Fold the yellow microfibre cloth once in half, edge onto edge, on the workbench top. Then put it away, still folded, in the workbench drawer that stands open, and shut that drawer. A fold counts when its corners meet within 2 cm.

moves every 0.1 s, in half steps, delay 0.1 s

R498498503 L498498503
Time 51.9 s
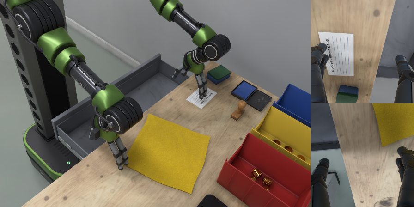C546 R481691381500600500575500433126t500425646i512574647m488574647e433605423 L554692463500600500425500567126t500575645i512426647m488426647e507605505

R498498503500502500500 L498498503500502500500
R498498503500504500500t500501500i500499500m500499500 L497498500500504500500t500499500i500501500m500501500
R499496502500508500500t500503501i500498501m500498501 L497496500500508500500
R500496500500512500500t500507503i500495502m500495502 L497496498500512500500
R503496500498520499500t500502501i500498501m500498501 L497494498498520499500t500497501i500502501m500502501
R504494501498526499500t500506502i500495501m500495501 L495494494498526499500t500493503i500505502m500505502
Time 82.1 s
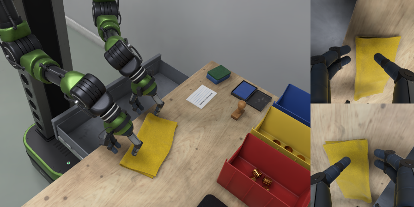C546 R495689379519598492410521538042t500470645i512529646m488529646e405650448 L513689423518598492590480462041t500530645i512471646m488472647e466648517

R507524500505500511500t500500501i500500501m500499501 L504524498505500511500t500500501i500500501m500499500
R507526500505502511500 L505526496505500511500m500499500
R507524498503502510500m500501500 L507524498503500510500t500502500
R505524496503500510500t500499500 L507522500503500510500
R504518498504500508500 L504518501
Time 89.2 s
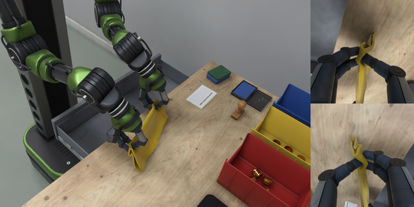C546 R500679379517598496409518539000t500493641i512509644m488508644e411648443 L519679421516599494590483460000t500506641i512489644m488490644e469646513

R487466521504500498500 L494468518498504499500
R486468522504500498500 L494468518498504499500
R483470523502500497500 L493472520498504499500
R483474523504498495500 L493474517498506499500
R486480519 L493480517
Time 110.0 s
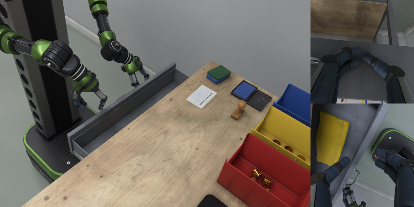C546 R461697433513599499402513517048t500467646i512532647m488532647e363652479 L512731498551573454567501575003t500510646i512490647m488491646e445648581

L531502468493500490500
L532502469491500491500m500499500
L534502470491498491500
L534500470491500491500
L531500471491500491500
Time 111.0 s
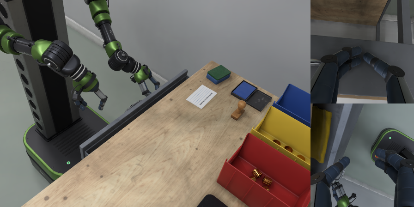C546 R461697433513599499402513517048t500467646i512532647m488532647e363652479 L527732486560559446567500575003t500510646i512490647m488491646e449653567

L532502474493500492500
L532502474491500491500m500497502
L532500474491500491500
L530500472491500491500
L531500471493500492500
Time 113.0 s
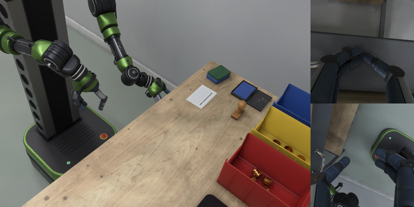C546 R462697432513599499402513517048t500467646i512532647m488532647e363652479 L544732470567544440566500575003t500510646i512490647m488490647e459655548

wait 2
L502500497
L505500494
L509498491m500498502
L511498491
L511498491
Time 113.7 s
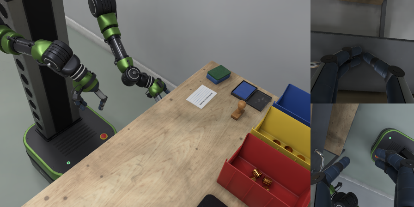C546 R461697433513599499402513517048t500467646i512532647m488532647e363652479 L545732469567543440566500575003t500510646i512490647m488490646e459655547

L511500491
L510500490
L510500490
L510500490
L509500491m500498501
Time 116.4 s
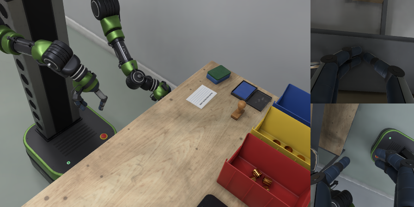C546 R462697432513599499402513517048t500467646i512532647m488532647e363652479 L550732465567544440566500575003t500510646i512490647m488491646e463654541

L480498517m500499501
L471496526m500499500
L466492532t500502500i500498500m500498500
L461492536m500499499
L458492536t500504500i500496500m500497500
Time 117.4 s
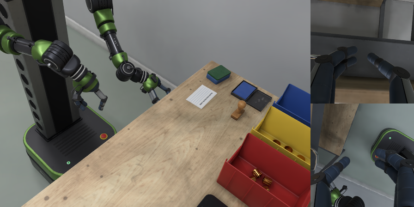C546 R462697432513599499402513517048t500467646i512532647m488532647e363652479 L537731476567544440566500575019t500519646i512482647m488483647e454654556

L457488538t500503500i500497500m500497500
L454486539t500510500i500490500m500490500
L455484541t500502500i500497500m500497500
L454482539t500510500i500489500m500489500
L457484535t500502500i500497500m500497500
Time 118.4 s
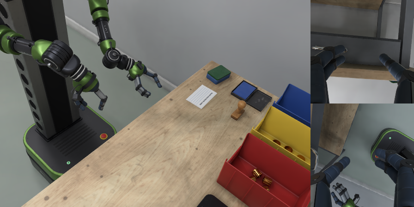C546 R462697433513599499402513517048t500467646i512532647m488532647e363652479 L521725491567544440566500575082t500550646i512451647m488451648e448650577

Lt500518500i500484500m500483500
L499498502t500512499i500487499m500488499
Lt500504500
Li500496500
hold
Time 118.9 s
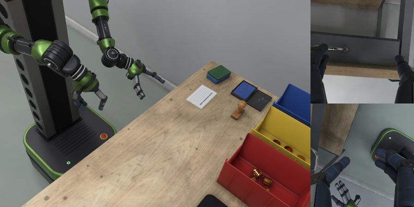C546 R462697432513599499402513517048t500467646i512532647m488532647e363652479 L520725491567544440566500575126t500575645i512427646m488427647e448650578

hold
hold
hold
hold
hold
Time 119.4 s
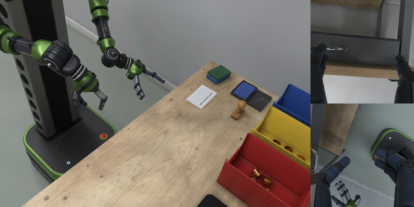C546 R462697433513599499402513517048t500467646i512532647m488532647e363652479 L520725491567544440566500575126t500575646i512426647m488427646e448650578

hold
hold
hold
hold
hold
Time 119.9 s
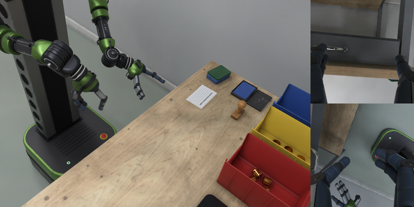C546 R462697433513599499402513517048t500467646i512532647m488532647e363652479 L520725491567544440566500575126t500575646i512426647m488427646e448650578

done
